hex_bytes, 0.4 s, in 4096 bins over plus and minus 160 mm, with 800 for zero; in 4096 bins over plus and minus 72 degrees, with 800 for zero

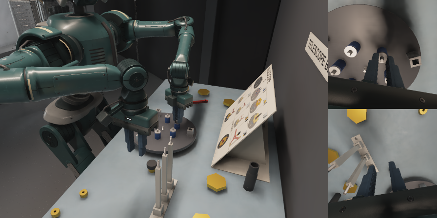R -69 400 482, 0 100 -2, -87 1 49, 26. L 62 502 796, 1 100 0, 65 0 -76, 15. Base. Camera 1382, 1 50 87, 100 -1 0

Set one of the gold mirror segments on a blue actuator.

800800800800800800C46800800800800800800C47800800800
